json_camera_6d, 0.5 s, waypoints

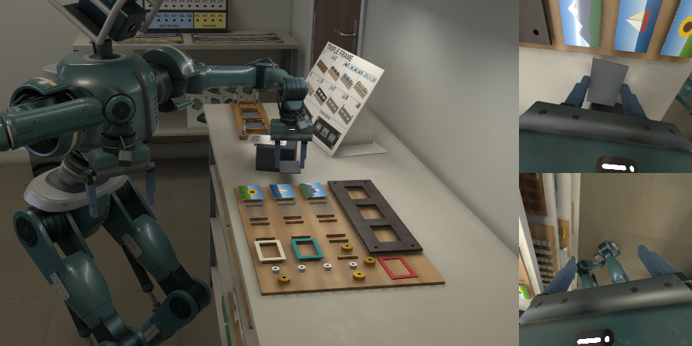R -278 63 1300, -3 92 39, -84 19 -50, 110. L 83 -26 1750, -3 92 39, -100 -2 -2, 56. Base. Camera 1513, 3 -92 -39
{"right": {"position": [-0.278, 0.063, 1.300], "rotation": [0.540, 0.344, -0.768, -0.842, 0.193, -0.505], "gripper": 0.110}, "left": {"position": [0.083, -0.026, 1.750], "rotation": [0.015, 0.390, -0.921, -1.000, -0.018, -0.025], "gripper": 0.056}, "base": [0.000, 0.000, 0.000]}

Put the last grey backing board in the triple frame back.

{"right": {"position": [-0.278, 0.063, 1.300], "rotation": [0.540, 0.344, -0.768, -0.842, 0.193, -0.504], "gripper": 0.110}, "left": {"position": [0.078, -0.101, 1.735], "rotation": [0.021, 0.391, -0.920, -0.999, -0.016, -0.030], "gripper": 0.047}, "base": [0.000, 0.000, 0.000]}
